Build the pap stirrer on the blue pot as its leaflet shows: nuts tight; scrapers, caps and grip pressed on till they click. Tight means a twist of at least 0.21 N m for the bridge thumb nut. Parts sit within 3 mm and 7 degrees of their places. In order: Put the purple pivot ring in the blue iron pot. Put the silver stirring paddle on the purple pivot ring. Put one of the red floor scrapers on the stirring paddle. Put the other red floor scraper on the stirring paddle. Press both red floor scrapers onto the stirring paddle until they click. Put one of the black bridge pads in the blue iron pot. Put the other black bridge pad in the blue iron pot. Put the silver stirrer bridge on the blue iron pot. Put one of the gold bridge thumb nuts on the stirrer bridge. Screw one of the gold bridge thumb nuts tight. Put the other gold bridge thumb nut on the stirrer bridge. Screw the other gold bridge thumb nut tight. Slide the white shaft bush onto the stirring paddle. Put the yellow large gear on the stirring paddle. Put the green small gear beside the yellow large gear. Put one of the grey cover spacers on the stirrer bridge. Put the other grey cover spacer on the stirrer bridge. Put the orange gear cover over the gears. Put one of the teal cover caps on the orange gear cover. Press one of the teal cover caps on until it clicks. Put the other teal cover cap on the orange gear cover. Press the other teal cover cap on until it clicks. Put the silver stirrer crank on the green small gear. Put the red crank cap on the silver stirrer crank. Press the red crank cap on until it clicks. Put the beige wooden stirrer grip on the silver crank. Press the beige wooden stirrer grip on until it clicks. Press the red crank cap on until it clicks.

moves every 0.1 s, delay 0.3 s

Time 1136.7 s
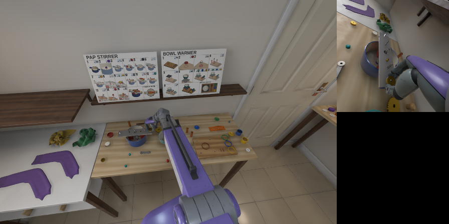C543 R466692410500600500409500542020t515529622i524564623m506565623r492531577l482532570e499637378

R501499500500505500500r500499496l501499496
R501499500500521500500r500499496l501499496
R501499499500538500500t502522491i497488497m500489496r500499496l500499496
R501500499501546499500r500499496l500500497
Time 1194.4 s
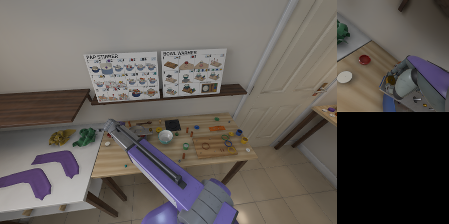C543 R409691402499600499499501600019t516530622i525564623m506564623r492529566l483531557e434637359

R501498499500552499500
R501498500500551499500
R502499500499551499500t500516495m500493498
R502498499499539499500
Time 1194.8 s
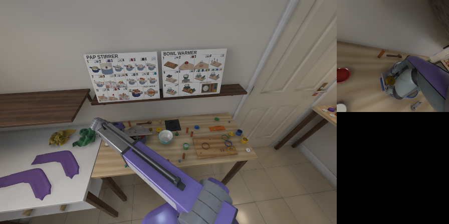C543 R409691402499600499568501573019t516530622i525564623m506563623r492528565l483531556e415637362

R501498499499520499500
hold
hold
Rt501512496i498494499m500495498
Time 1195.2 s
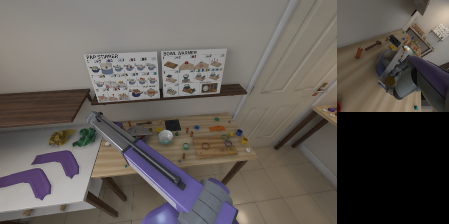C543 R409691402500600500598500520019t515529622i525563623m506564623r492528565l483531556e402637376

Rt500504499i499498500m500498500r500500499
Rt500499500i501500500m500501500r500500499l501500500
Ri500501500r499500500l500500499
Rm500501500r499500500l500500501
Rt500499500i499501500m500501500r500500499l500500501
Rt500497500i500505500m500503500r501500500
Rt500495499i500506499m500506499r500500503l500500502
Rt500497499i499505499m500505499r500501506l500500508
Rt500500499i499502499l499500510
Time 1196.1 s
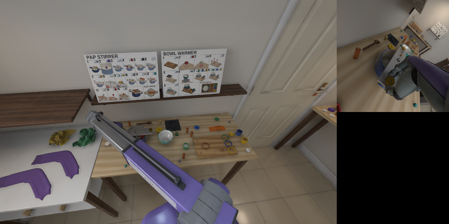C543 R409691402501600499598499518023t515527623i525565623m506565624r491528565l483531556e401637378

R502499500500497500500t500501500i499500500m501500500l499501510
R502499500500480501500r500501503
R501499500500461501500r500501503l500501502
R501499499500450500500r499501503l500501502
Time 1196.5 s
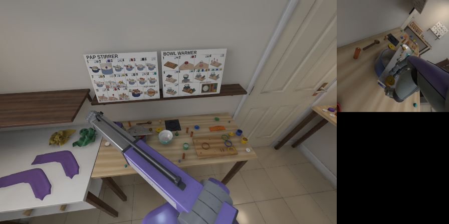C543 R408691402501600499598500518032t515524622i524571623m506571623r492529570l483531562e401638378

R501499499501449500500r499501503l501501502
R502498499501449501500r499501503
R502498499500448501500
R502498499500449501500r500500501l500500501
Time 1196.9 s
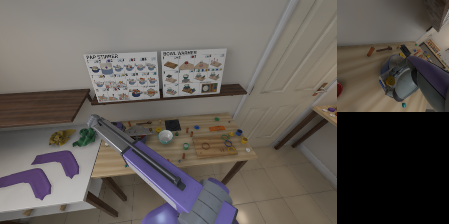C543 R409691402501600498579500561031t515524622i524570623m507570623r492530574l481532567e408637368

R502498499501448502500l500500501
R502498500501449502500
R502498500500449501500l501500501
R502498500500449501500
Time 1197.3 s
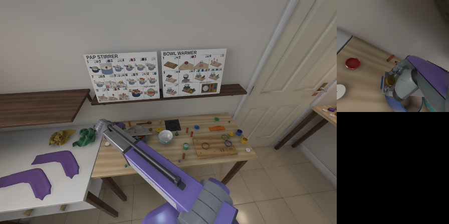C543 R409691402502600498517502598031t515524622i524570623m507570623r491531578l482533569e426637359

R502498500500448502500
R502498501500448502500l500500501
R501498501499448502500
R501499501499448502500
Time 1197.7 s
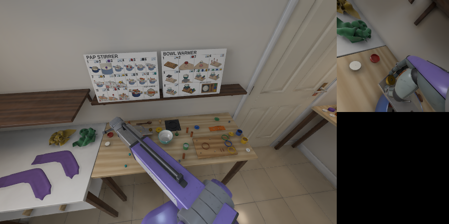C543 R409691402502600499447502585031t515524622i524570623m507570623r491531578l482532570e443636363

R501498501499449502500
R501498501499449501500
R501498500499452501500
R501498500498469501500
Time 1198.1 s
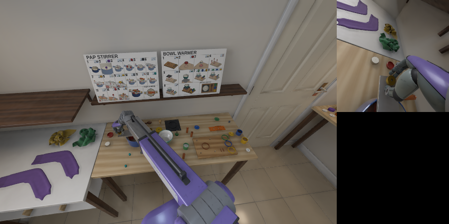C543 R409691402502600500403502526031t515524622i524570623m507570623r491531578l482532570e450637378

R501498500498488501500
hold
hold
Rt500502500i500499500m500498500
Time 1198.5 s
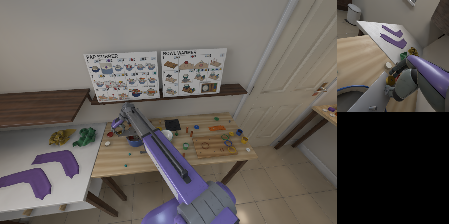C543 R409691402501600501407501464031t515524622i524570623m507570623r491531578l482532570e447637394

Rt500505500i500496500m500495500
Ri500496500
Rt500504500i500495500m500495500
Rt500499500i500495500m499500500
Rt499500500m500499500
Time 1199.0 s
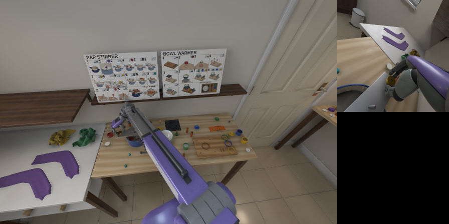C543 R409691402500600499408500462027t515526622i524569623m507568623r491531578l482532570e447637396

Rt500506498i500499499m500496498r500500499l501500500
Rt501512497i499496499m500493498r500499496l501499497
R502499500500503500500l502499496
R501499500501521500500i499495499m499493498r500499496
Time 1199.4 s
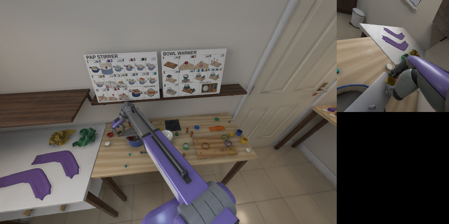C543 R409691402500600499407500462023t515527622i524564623m506567623r491531578l482532570e447637396

R501499500501540499500r500499496l502500496
R502499500500549500500t500510497r500499496l501500496
R502499500501551500500t500511496i499494498m500492497r500499496l501499496
R502499499501551500500t500513496i499493498r500499496l501499496
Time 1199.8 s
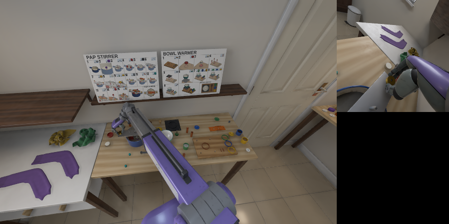C543 R409691402501600500404500473020t516530622i524564623m506565623r491530575l483531566e448637393

R501499499501551500500t500514496i499492498m500491497r500499496l501500496
R501499500501551500500r500499496
R501499500501551499500m499490496r500499496
R501499499501551499500r500500496l500500498
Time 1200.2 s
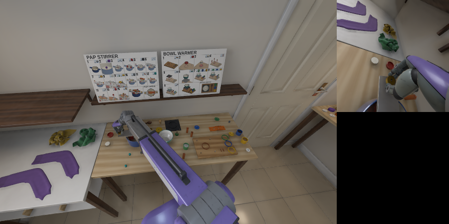C543 R409691402501600499410501544020t516530622i524564623m506566623r492529571l483530561e450637374

R501499500501552499500
R502499500501552498500
R502499500501552498500m500491497r500500497
R502499500501551498500
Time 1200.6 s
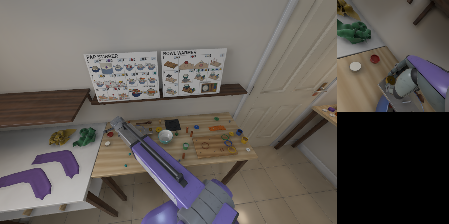C543 R409691402500600498463502593019t516530622i524564623m506566623r492528567l484531558e440636361

R502499500501551499500
R502499500500552499500
R501499500500551499500
R501499500499551499500t499515494r500501498
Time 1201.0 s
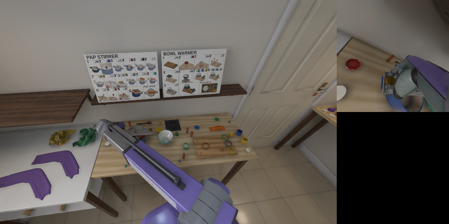C543 R409691402500600499536501593019t516530622i524564623m506565623r492528565l483531556e422637359

R502499499499548499500
R502499499499530499500
R501499499499512499500
hold
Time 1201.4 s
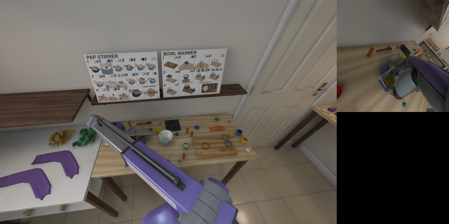C543 R409691402499600500590500544019t515530622i524563623m506564623r492528565l483531556e405637371

hold
Rt501511497i499495499m500494498
Rt500504499i500498499m500498499r500500499
Rt500499500i500501500m500501500r500499500
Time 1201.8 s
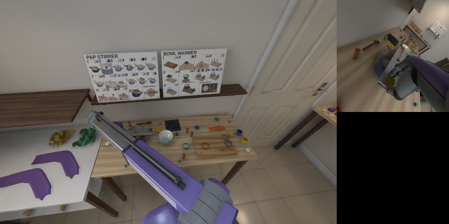C543 R409691402501600500599499517019t514530622i524563623m506564623r492529564l483531556e401638378

Rr499500500
Rt500499500i500501500m500501500r500500499
Ri500501500m500501500r500501500
Rt500497500i500503500m500503500
Ri499504500m500503500
Rr500500499
Rm500502500r500500503l500500502
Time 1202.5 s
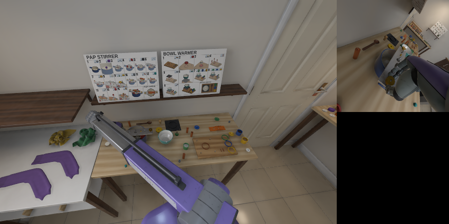C543 R409691402501600499598499517024t514527622i525565623m506566623r492529565l483530556e401638378

R502499500500496501500r499501506l500500508
R502499500500479501500l500500507
R501498500500461501500i500501500l499501509
R501498499500450500500t501500500r500501503
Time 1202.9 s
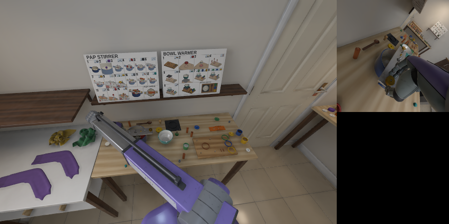C543 R408691402501600499598499518030t514525622i524569623m506569623r492529565l483530557e401638378

R501498499501448500500r500501503l500501505
R502499499501448501500m501500500r500501503l500502505
R502499499501449501500r500501503l501501502
R502498500501448501500l500501502
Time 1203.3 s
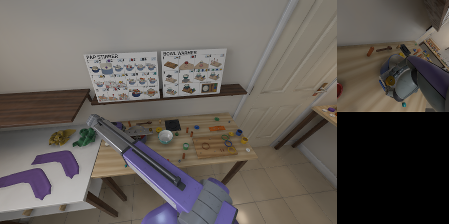C543 R409691402500600498580501560031t515525622i524570623m506570623r492530573l482531566e408637368

R501498500500448501500r500500502l500501502
R502498500500448501500
R502498499500448502500
R502498500500448502500l501500500
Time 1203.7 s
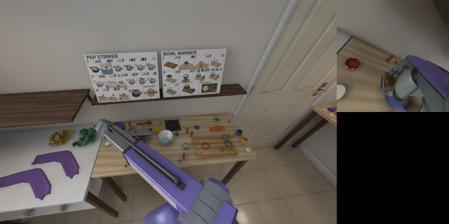C543 R409691402501600499518501598031t515525622i524570623m507570623r492532577l482532569e426637359

R502498501500449502500
R501498501500448502500
R501498501500449502500
R501498501499449502500
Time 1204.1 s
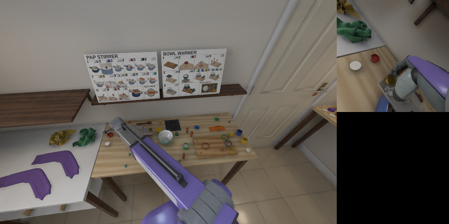C543 R409691402502600499446502584031t515525622i524570623m507570623r492532578l481533571e443636363

R501498501499449502500
R501498500499448501500
R501498500499452501500
R501498501498469501500
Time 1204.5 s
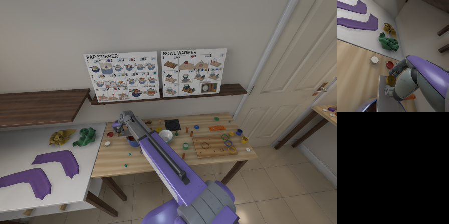C543 R409691402502600500404502526031t515525622i524570623m507570623r492532578l482532570e450637378

R501498501
hold
hold
R501500499500500500500t500502500m500497500
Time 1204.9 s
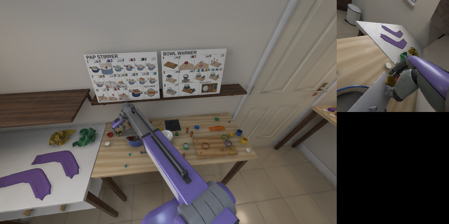C543 R409691402500600501407501464031t515525622i524570623m507570623r492532578l482532570e447637395

Rt500505500i500497500m500494500
R501500499i500493500
Rt500504500i500495500m500494500
Rt500499500i500496500m500499499
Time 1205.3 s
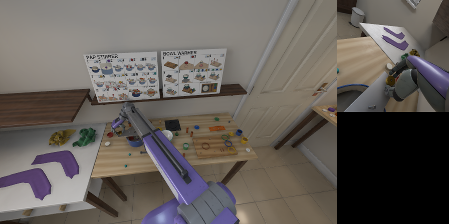C543 R409691402501600500407500462029t515526622i524570623m507569623r492532578l482532570e447637395

Rt500506498m499496498
Rt502519493i499492498m499489495r500499496l501499498
Rt503531486i498486495m499483493l501499496
Rt504534484i497484495m499481492r500499496l502499496
R501498500501503501500t502526489i498489497m499485494r500499496l502500496
R501498500501520500500t502523491i498491498m499487495r500499496l502500496
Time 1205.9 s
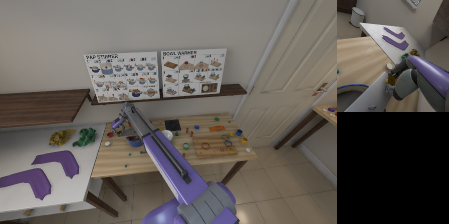C543 R409691402501600500407500462020t515529622i524564623m506565623r492531578l482532570e447638395

R501499500500539500500t502525490i498489497m499486494r500499496l501499496
R502499500500549500500t502524490i498489497r500499496l501499496
R502499500501552500500t502526489i498488496r500499496l500499496
R502499500501552500500t502527488i498486496m500484493r500499496
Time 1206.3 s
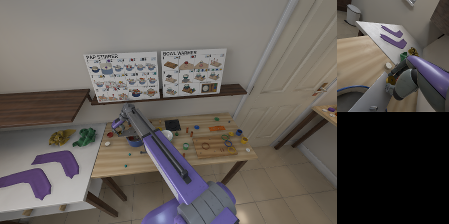C543 R409691402501600500404501473019t516530621i524563622m506564623r492530573l483531564e448638392

R502499500501551500500r500499496l500500498
R502499500501551500500r500499496l500501498
R502499499501551499500t501527488
R502499499501551499500t500526489r499500497
